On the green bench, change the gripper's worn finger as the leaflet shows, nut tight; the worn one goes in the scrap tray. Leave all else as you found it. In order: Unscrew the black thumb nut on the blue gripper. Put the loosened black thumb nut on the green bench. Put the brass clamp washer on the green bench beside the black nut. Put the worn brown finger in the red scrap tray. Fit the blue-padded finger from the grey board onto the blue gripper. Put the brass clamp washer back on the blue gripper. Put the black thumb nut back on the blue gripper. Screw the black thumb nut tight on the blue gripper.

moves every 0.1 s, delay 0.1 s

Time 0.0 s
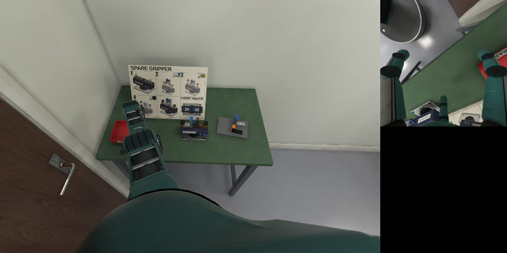C555 R445696349500600500467500594148t500416653i573542653m427542653e465614310

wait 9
R501500501500501500500
R503498507503505499500
R507496514506510498500
R514493523510517497500
R519490530513523496500
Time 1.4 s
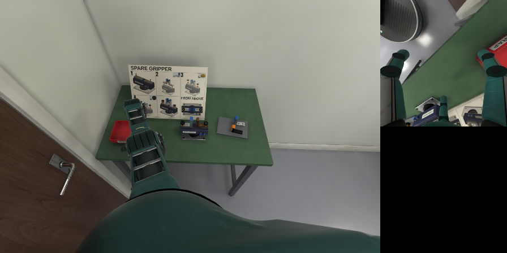C555 R447695353503600506478494597148t500416653i573542653m427542653e466615310

R521489530514526496500
R521487529514528497500
R523486524513529498500
R525485521512529498500
R527484515510529499500
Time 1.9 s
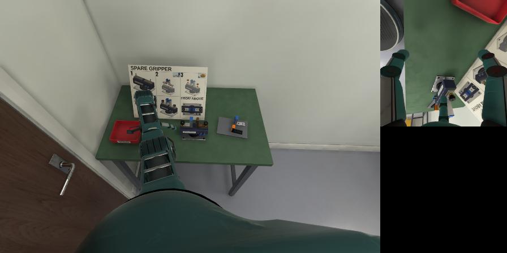C555 R459688369517595526528470591148t500416653i573542653m427542653e473620308

R528482511509530500500
R529481506508531500500
R528480502508531501500
R526480498507531502500
R524480495506530503500
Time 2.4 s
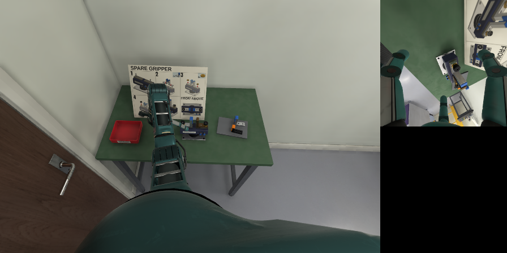C555 R475677373532591526572458555148t500416653i573542653m427542653e481626305

R524480492506530504500
R523481489505531505500
R521481486504531507500
R519480484504530508500
R515480481504530509500
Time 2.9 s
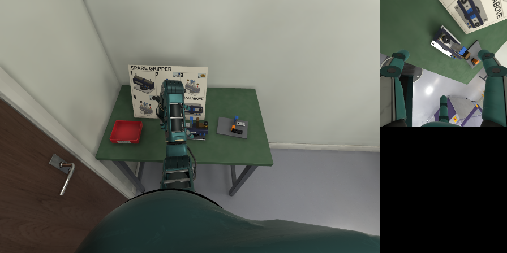C555 R488666368534593515594465501148t500416653i573542653m427542653e489632299

R512480479503530510500
R510480475502529511500
R508480470501529512500
R505480467500529513500
R503481467500528514500
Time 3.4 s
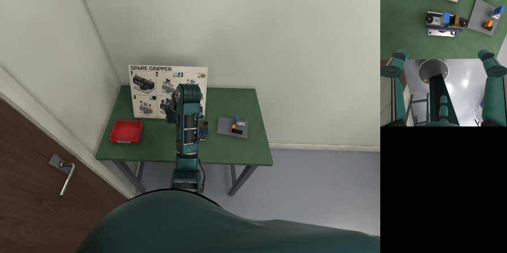C555 R493655353519598504584486448148t500416653i573542653m427542653e495638292

R500488469499525513500
R498500473499521511500
R499519485499512507500
R500535497
R500535501500501500500
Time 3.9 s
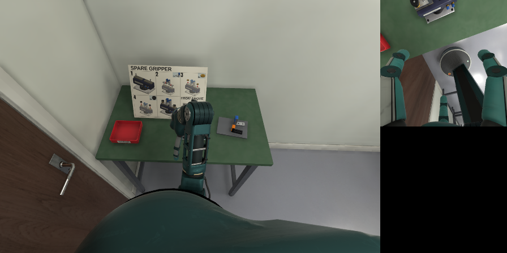C555 R493656341500600500562500421148t500416653i573542653m427542653e498644281

R500526500
R501514500
hold
R500500500
hold
B501500500
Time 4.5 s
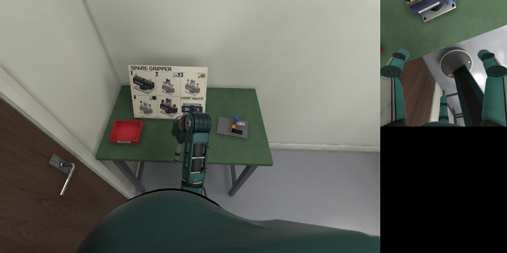C555 R493666341500600500561500421148t500416653i573542653m427542653e497647273

B508500496
B521500489
B535499481
B546499475
R499503506 B554499472
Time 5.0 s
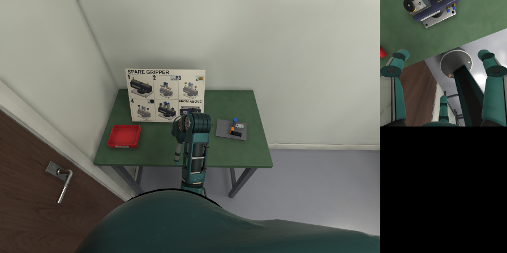C555 R493665342500600501561501421148t500416653i573542653m427542653e497647276

B558498470
B557498469
B552499473
B544499478
B533499483
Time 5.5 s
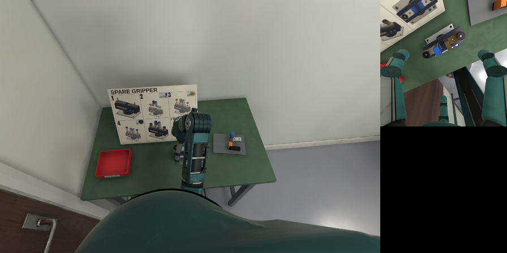C555 R493666340500600500561500421148t500416653i573542653m427542653e498647272

B519500491
hold
hold
hold
hold
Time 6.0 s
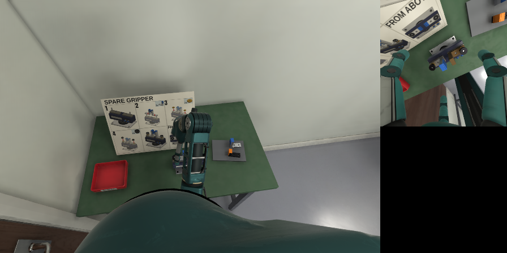C555 R493666340500600500561500421148t500416653i573542653m427542653e498647273

hold
hold
hold
hold
hold
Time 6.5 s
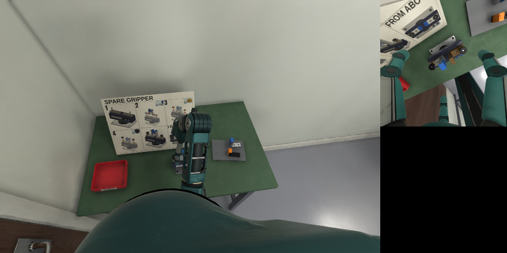C555 R493666340500600500561500421148t500416653i573542653m427542653e498647272

hold
hold
hold
hold
hold
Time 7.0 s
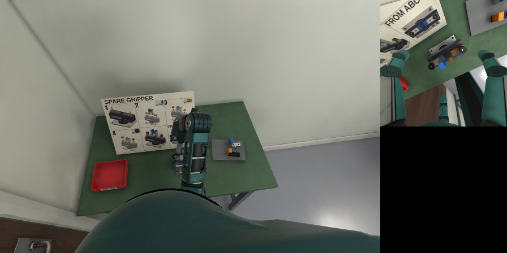C555 R493666341500600500561500421148t500416653i573542653m427542653e498647273

R501507499
R502515498
R503521498
R504522498
R503523498
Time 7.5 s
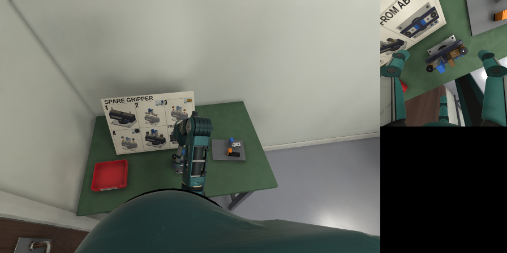C555 R494672340500600500561500421148t500416653i573542653m427542653e497648270

R503523498
R503522498
R503520499
R501518499
R500515499
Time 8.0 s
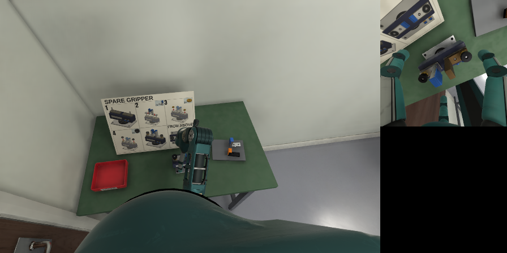C555 R496684339500600500561500421148t500416653i573542653m427542653e497649264

R497508496
R495502493
R492500499
R490499508
R484499514
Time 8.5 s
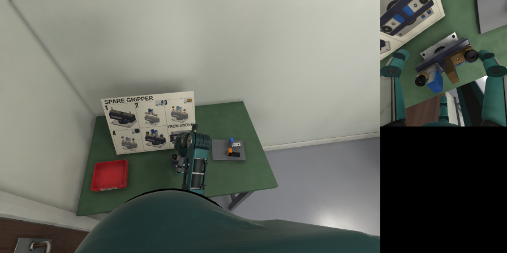C555 R494688338500600500561500421148t500416653i573542652m427542653e496650261

R478499516
R477499511i492495504
R480500501i489493506
R491500489i491495504
R503499482i498499501
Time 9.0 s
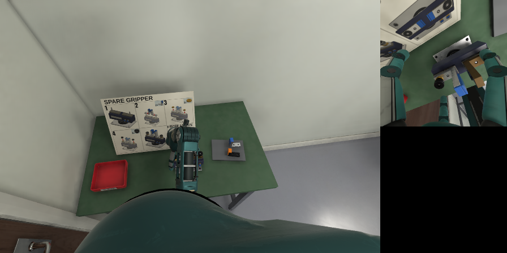C555 R484688342500600500561500421148t500416652i573542652m427542653e494649265

R514499480i501501499
R519500483
R521501491i507504497
R518501500i511506496
R509501511i508505497
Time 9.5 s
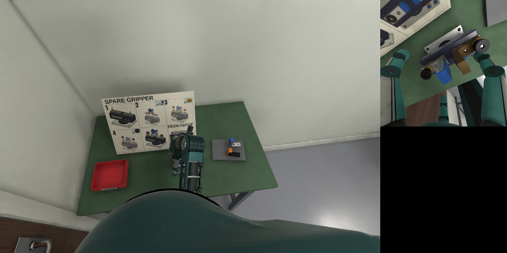C555 R491688335500600500561500421148t500416653i568539654m427542653e496650258

R498501518i503502499
R487500519i499500500
R479498517i495497502
R477499509i491495504
R480501500i488493506
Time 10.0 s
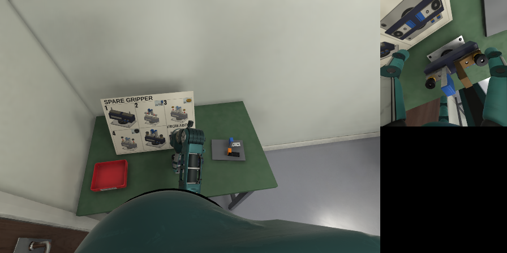C555 R488688342500600500561500421148t500416652i582547648m427542653e495649265

R491500490i491495504
R503499483i498499501
R514500481i502501499
R521500484
R522501492i506504498
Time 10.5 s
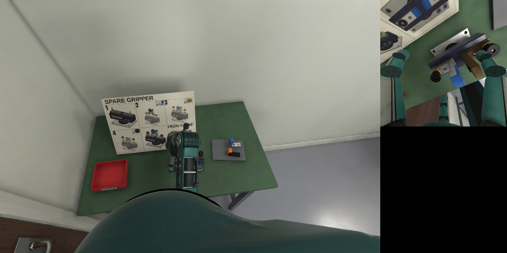C555 R486688337500600500561501421147t500416653i567539655m427542653e495650260

R519502500i512507496
R510500511i512507495
R499499519i509505496
R487500521i502501499
R479500518
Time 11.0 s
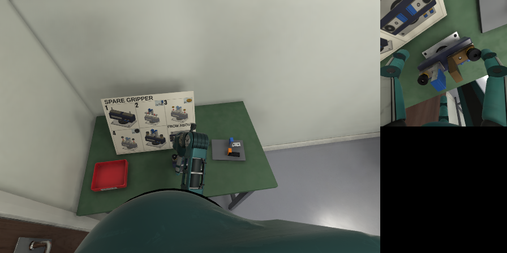C555 R492688339500600500561500421148t500416653i578545650m427542653e496650262

R478500509i494496503
R483500499i492495504
R494498490
R504498483
R513500481
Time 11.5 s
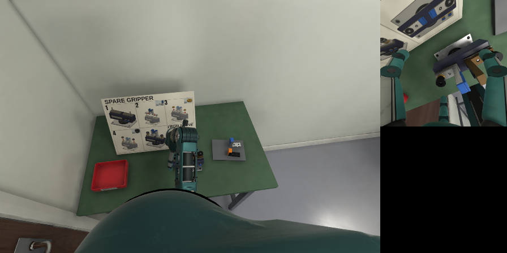C555 R484687342500600500561500421148t500416652i574543652m427542653e495649264

R520501483i503502499
R522501490i507504497
R520501499i513508495
R511500511i514508494
R500500520i512507495
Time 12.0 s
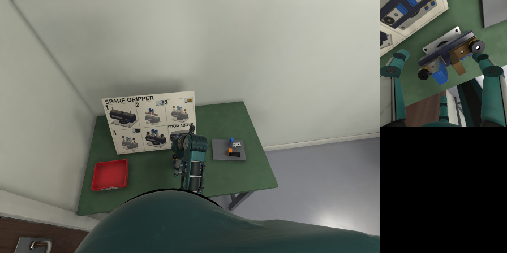C555 R492687335500600500561500421147t500416653i567539655m427542653e496650259

R488500521i506504497
R480500517i502501499
R479500508i498499501
R483500499i495497502
R494500490i494497503
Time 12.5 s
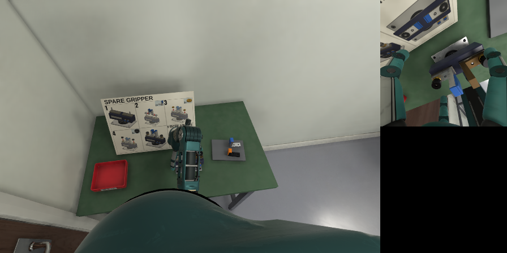C555 R486687343500600500561500421148t500416652i580546649m427542653e495649266

R505500483i495497503
R514500480i497498502
R521502479
R523501488
R521501498i512507495
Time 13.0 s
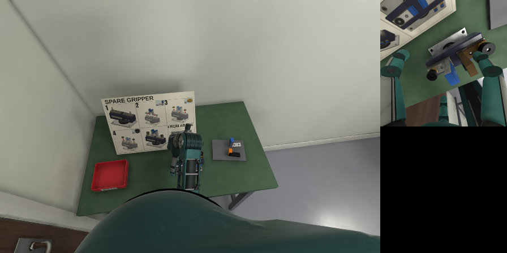C555 R488687336500600500562500421144t500416653i563536656m427542653e496650259

R510500511i512507495
R498500519i507504497
R487501520i501500500
R479501517
R478500508i492495504
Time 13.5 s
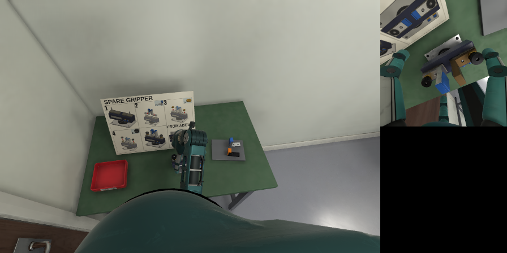C555 R490687341500600500561500421148t500416652i580546649m427542653e495649263

R482500499i490494504
R494500490i493496503
R504500483i499499500
R514500481i501501500
R520500483i503502499
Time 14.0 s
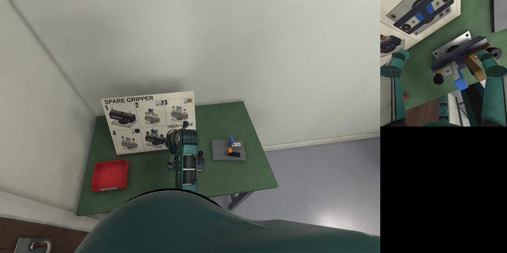C555 R485687339500600500561500421148t500416652i570540654m427542653e495650262

R522500491i508505497
R521501498i513508495
R514500503i513508495
Ri506504497
Ri499500500
